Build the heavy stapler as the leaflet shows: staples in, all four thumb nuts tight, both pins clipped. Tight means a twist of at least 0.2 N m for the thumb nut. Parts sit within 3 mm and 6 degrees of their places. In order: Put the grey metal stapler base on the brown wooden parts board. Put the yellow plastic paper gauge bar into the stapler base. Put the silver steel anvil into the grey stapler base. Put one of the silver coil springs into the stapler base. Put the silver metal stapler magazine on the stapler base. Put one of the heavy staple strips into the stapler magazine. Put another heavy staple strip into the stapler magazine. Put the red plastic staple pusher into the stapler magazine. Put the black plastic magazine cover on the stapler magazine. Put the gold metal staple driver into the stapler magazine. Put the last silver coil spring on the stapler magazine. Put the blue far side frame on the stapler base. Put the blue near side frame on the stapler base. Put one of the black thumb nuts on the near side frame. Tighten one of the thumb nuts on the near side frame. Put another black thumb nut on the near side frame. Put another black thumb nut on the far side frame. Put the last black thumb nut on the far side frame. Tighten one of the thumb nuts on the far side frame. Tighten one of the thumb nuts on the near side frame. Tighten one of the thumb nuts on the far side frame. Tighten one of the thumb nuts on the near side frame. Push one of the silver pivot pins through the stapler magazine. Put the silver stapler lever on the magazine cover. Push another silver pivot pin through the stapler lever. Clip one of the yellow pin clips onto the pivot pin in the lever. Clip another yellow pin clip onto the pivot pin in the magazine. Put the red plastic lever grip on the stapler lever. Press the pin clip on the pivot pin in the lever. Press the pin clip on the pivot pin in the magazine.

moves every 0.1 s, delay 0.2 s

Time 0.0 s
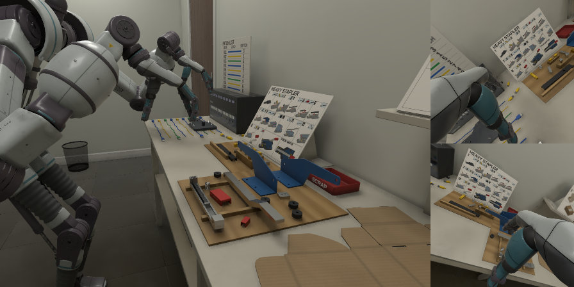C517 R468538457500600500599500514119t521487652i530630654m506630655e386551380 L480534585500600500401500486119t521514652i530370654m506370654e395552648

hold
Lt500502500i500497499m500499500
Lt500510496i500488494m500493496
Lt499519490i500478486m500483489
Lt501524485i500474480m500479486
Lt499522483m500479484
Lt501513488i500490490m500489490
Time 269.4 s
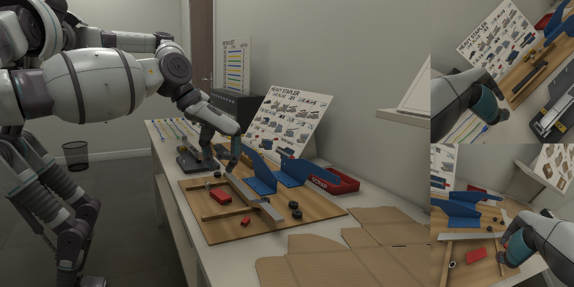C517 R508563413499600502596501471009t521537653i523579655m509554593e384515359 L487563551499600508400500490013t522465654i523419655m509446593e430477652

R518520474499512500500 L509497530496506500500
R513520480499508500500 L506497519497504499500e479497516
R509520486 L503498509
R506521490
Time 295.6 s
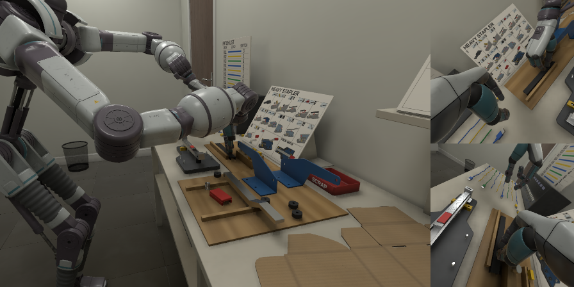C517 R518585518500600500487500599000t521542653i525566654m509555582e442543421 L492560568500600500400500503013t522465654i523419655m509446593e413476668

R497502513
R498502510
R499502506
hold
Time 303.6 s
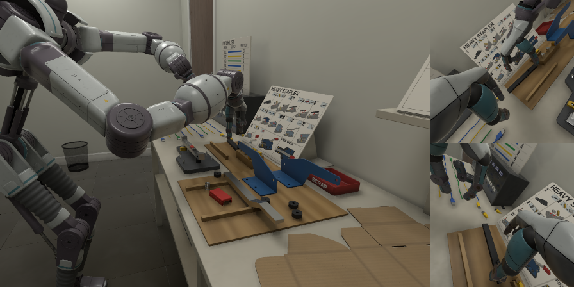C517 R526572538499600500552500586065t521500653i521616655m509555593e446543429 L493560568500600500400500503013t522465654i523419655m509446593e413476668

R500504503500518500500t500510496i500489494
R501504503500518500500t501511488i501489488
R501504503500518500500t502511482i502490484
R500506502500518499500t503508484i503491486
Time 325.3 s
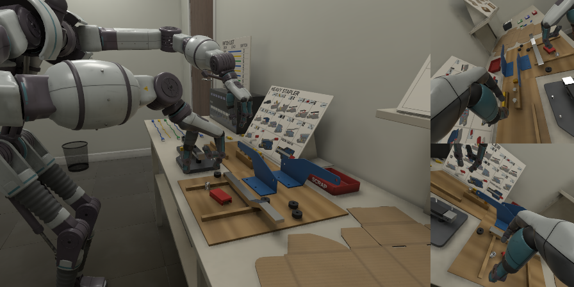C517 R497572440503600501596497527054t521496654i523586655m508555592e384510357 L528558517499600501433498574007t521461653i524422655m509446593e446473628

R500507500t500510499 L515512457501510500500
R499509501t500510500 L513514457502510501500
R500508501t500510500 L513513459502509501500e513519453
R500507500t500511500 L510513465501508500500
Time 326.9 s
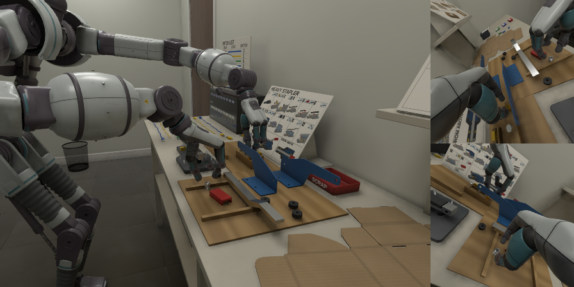C517 R497580440503600501596496527016t522532653i523582655m508554593e383513358 L537572486498600505453495588007t521461653i524422655m509446593e457490592

Rt500501500i500502500
Rm500500502
hold
hold
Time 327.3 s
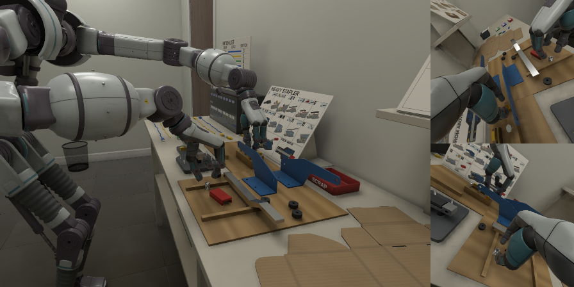C517 R497580440503600501596496527014t522533653i523581655m509554593e383513358 L537572486498600505453495588007t521461653i524422655m509446593e457490592

hold
R500501500 L501501501
R500503500 L501502501
R500506501 L502504501
R500507501 L502505501
R500507501 L502507501
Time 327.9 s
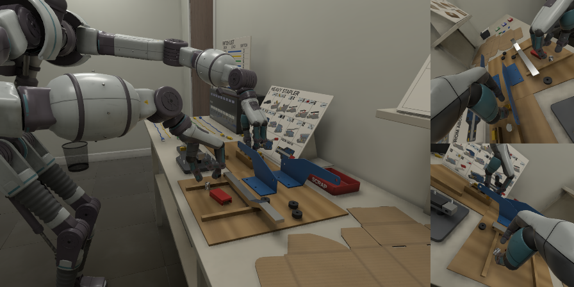C517 R497580440503600501596496527014t522533653i523582655m509554593e383513358 L537573486498600505453495588007t521461653i524422655m509446593e457490592

R500506500 L501507501
R500506500 L501507501
R500506501 L501506500
R500506501 L500506500
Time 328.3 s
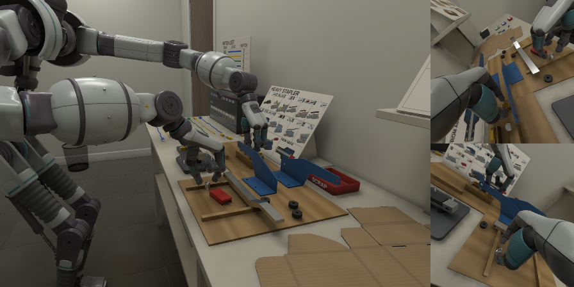C517 R497583440503600501596496527014t522533653i523582655m509554593e383515359 L537576487498600505454495588007t521461653i524422655m509446593e457492591

R500505500 L499507500
R500504499 L500507501
L500506501
R500501500 L500504500
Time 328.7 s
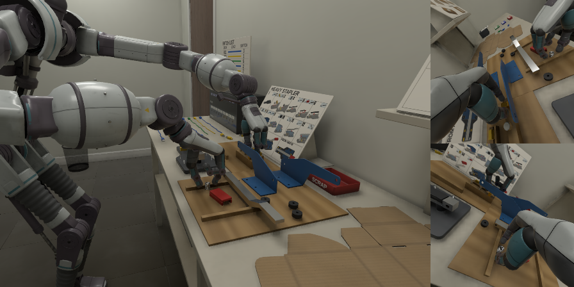C517 R498585441503600501596496527014t522533653i523582655m509554593e383517359 L537578487498600505453495588007t521461653i524422655m509446593e457494591

hold
L500501500
Rt499500500
hold
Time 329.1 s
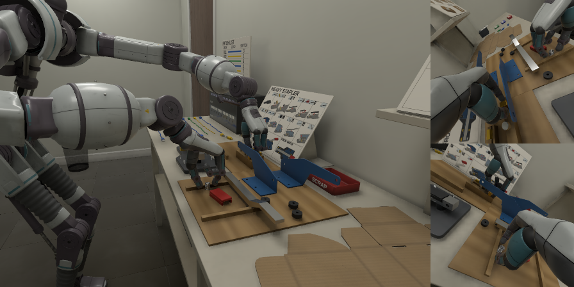C517 R497586440503600501596496527014t521533653i523582655m509554593e383517359 L537580487498600505453495588007t521461653i524422655m509446593e457495590

hold
Rt500504500i500498500 Lt500497500i500503500
Rt500505500i500496500 Lt500495500i500504500
Li500504500
Rt500504500i500496500 Lt500496500i501505500
Rt500504500i500496500 Lt500499500i500501500
Ri500496500 Lt500496499i501504499m500500499
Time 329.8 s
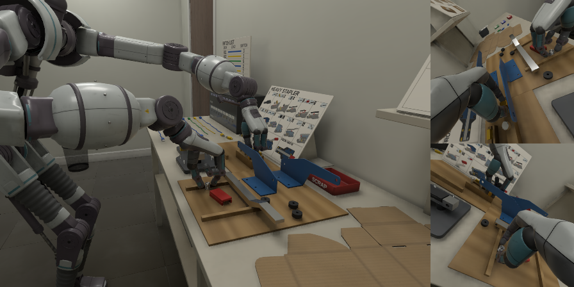C517 R497586440503600501596496527008t521538653i523578655m509554593e383517359 L537580487498600505453495588002t522458653i524425655m509446593e457495590

Rt500504500i500496500 Lt501492497i501508497m500501496
Rt500504500i500496500 Lt501490497i502510497
Rt500502499i500498499m500500499 Lm500500496
Rt501505498i501495498m500500497 Lt501490497i502510497m500500496
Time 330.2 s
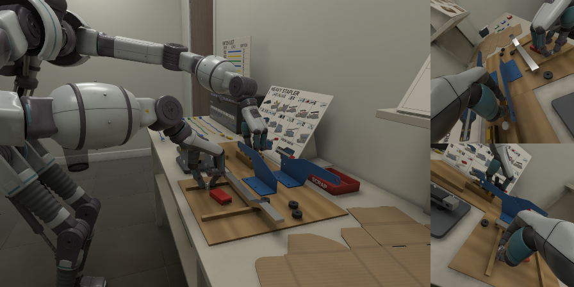C517 R497586440503600501596496527003t521541653i524575655m508554593e383517359 L538580487498600505453495588000t522457653i524426655m509446591e457495590

Rt501509497i501491497m500499496 Li501510497m500500496
Rm500499496 Lm500500496
Rm500500496
Rt502509498m500500496 Lm500500496
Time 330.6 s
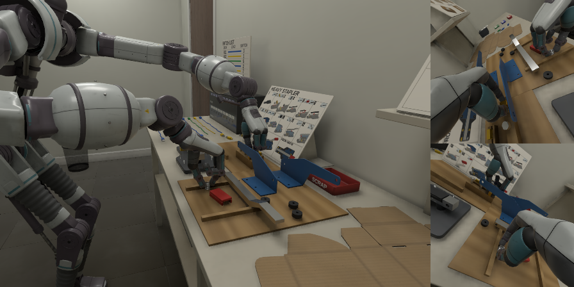C517 R497586440503600501596496527001t521542653i524573654m509554590e383517359 L537580487498600505453495588000t522456653i524427655m509446586e457495590

R500499500i501491498m500500496 L500499500
R500498500i501491497m500500496 L500497500m500500496
R500495500 L500495500
R500493499m500500496 L500493500
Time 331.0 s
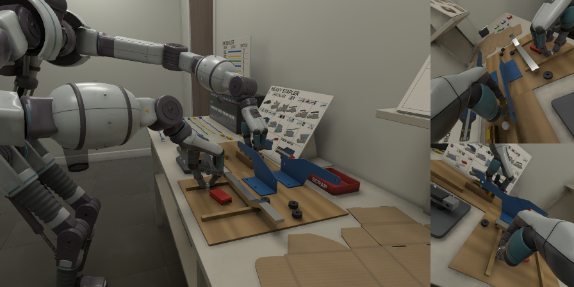C517 R497585440503600501596496527000t521543653i524573655m509554585e383517359 L537580487498600505453495588000t522456653i524426655m509446582e457495590

R500491499 L500491500m500498499
R500490499t502510497m500500496 L500490500
R499487500 L500491500
R499484500m500501498 L500491499e502492500
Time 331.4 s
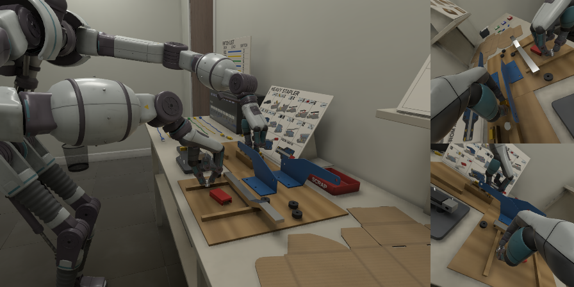C517 R497583440503600501596496527001t521542653i524573654m509554581e383515359 L538576487498600505453495588000t522456653i524426655m509445579e457494591

R499482500 L500490499
R500482500 L500488499
R501483500 L500484500
R500484501 L500480500
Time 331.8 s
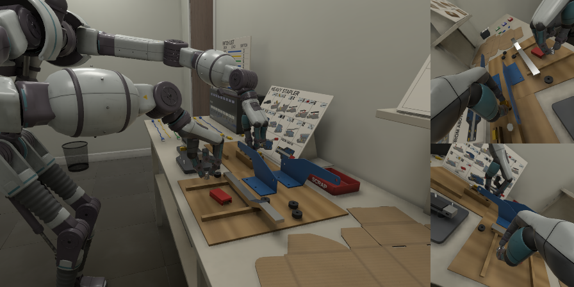C517 R497576440504600501596496527001t521543653i524573654m509555579e383512357 L537573487498600505453495588000t522456653i524426655m509444579e457491591

R500484501 L500478500
R500485500 L500479500e501486501
R500489500 L500484500
R501493500 L500489500
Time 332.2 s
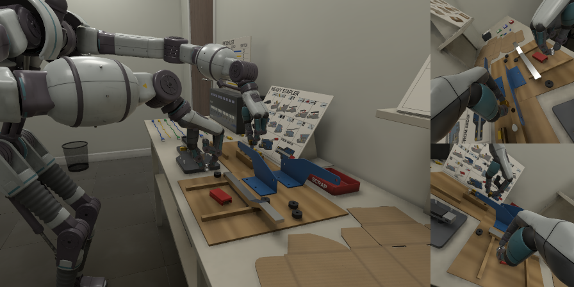C517 R497569440504600501596496527001t521543653i524573654m509555579e383508357 L538565487498600505453495588000t522456653i524426655m509444579e457487593

L500496500500500501500
R501499500
hold
hold
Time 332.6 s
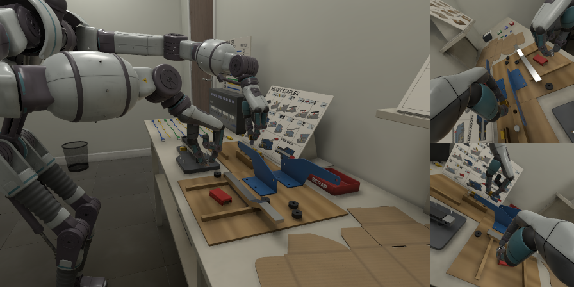C517 R498567440503600501596496527001t521543653i524573654m509555579e384507356 L538561487497600505454495588000t522456653i524426655m509444579e457484593

hold
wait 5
R499499502 L497498505
R499498504 L493497511
R499497508 L487494523
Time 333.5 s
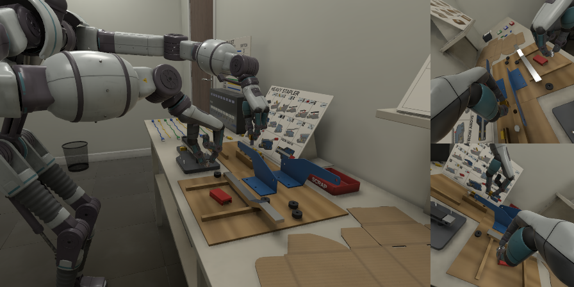C517 R497567440503600501596496527001t521543653i524573654m509555579e384507356 L538561487497600505454495588000t522456653i524426655m509444579e457484593

R499496511 L481493531e491488538
R498495513 L474494534
R497494515 L467496531499499500500
R495496520 L462499528499499500500
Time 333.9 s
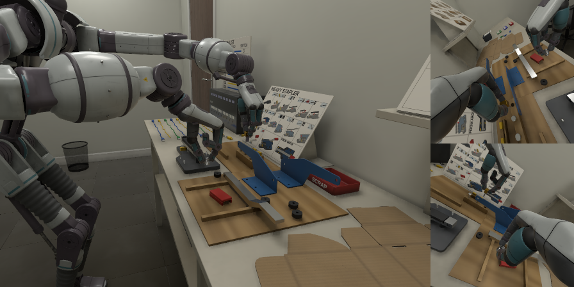C517 R497566443503600502596496527001t521543653i524573654m509555579e385509357 L533559495498600505453495588000t522456653i524426655m509444579e455481603

R494496526 L460500527e483489543
R492497534499499500500t503509498m500501500 L460500527499500500500
R491498540 L461499528
R490498542500498500500e519528520 L461498528499499500500e478491538
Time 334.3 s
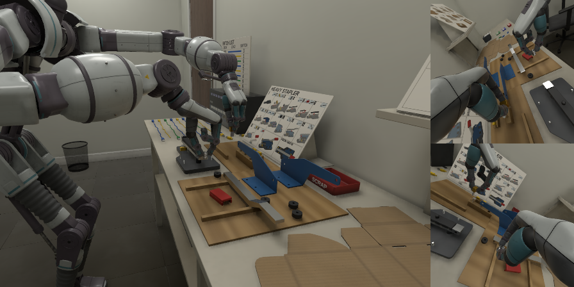C517 R496564451504600502596496527001t521543653i524573654m509555579e388515360 L519558507499600504453496588000t522456653i524426655m509444579e449476621

R489499541 L461499528
R489499540500498500500 L461499527499500500500
R489500540 L461501526499500501500e475497534
R489499541499498500500 L461501527
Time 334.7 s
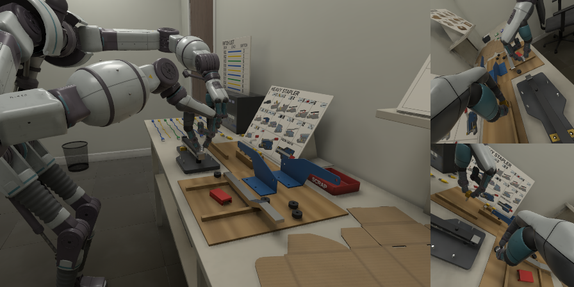C517 R492563467504600501596496529001t522543653i524573654m509556579e395527368 L503558518500600502451498587000t522456653i524426655m509444579e441473638

R489498541 L461501527499499500500
R490501537500499501500 L462503525e473500531
R492501531500499500500 L465503521
R495504522 L475504513
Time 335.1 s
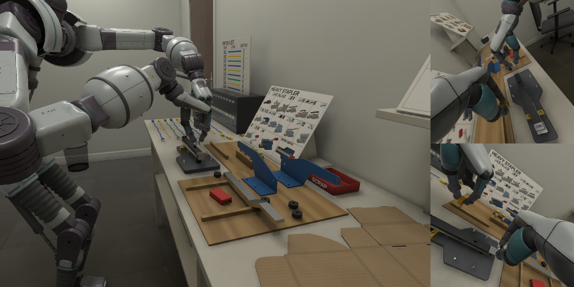C517 R488563484504600501595496531001t522543653i524573654m509556579e403538378 L487558529501600501451500587000t522456653i524426655m509444579e430472652

R498504514 L484505506
R499507510 L489508502
R500507509 L490509501
R499506509 L490509502
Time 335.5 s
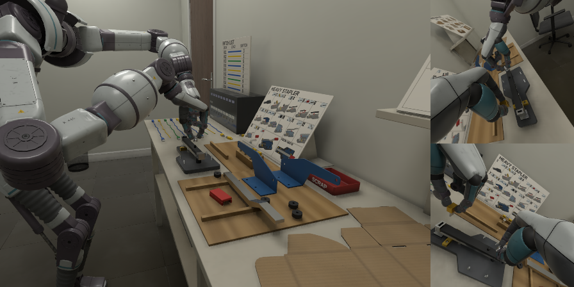C517 R485564494504600501595496532001t522543653i524573654m509556579e408545386 L476560535501600500451500587000t522456653i524426655m509444579e423473660

R498506509 L490508502
R498505507 L492506501
R499503505 L495504500
R500501502 L498501500
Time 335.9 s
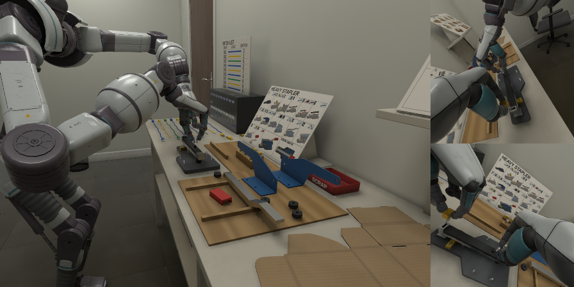C517 R485567497503600501595496532001t522543653i524573654m509556579e409548389 L472563536500600500451500587000t522456653i524426655m509444579e421476661

L499500500
hold
R500500500
hold
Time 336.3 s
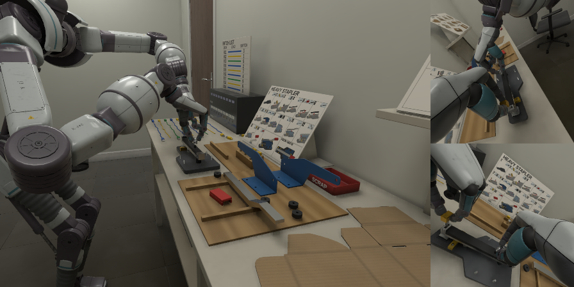C517 R485567499504600501595496532001t522543653i524573654m509556579e410549391 L471564536500600500451500587000t522456653i524426655m509444579e421477662

hold
Lt501492498i502511497m500500499
hold
hold
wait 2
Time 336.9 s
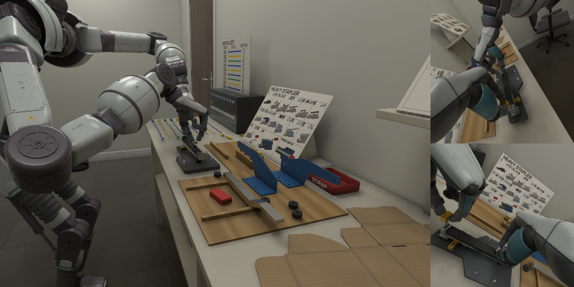C517 R485567499504600501595496532001t522543653i524573654m509556579e410549391 L471564536500600500451500587000t522456653i524427655m509444578e421477662

L500500500499500499500
L500501500
R499501500 L500502499499501499500
R498501500 L500502499499501499500e500499500
R498502501 L500503499
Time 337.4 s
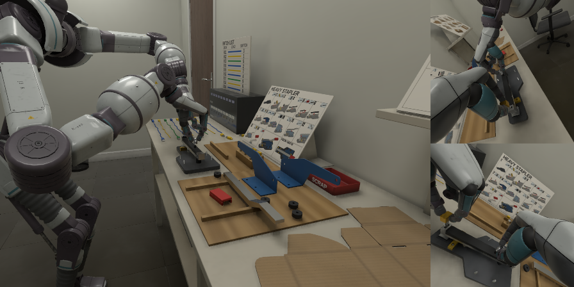C517 R485567499504600501595496532001t522543653i524573654m509556579e410549391 L471564536501600500451501587000t522457653i524427655m509444578e420477662

R499502501 L500502500
L500502500
R501501500 L501501500
L500501500
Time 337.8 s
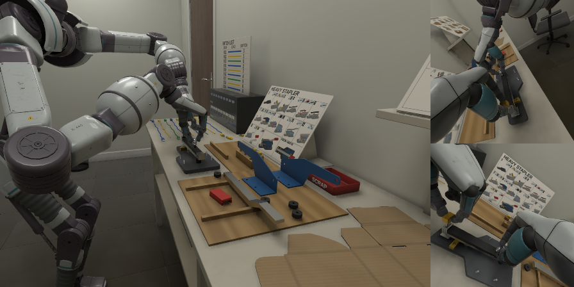C517 R484568499504600501595496532001t522543653i524573654m509556579e409550391 L471565536502600499452502587000t522457653i524427655m509444578e420477662

hold
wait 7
R500500499
hold
R500501499 L500501500
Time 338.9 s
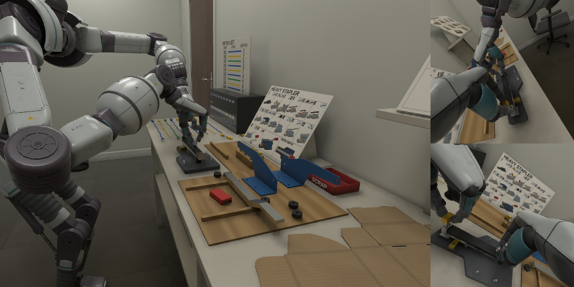C517 R484568499504600501595496532001t522543653i524573654m509556579e409550391 L471566536502600499451502587000t522457653i524427655m509444578e420478662

L501503499
R500502500 L501504499
R500503500 L500504500
R500504500 L500505500
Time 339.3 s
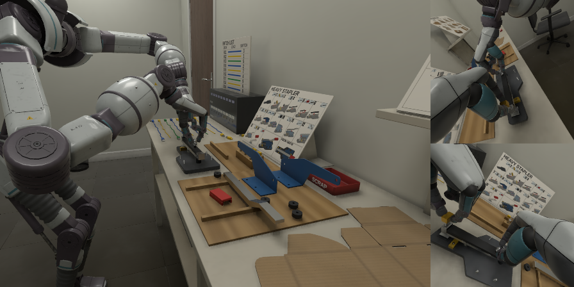C517 R484569499503600501595496532001t522543653i524573654m509556579e409550390 L471566536502600499451502587000t522457653i524427655m509444578e420478662

R500504500 L500505500
R500503500t501510497i501492498 L500505499
R500503500 L500505499
R500502500 L500506499
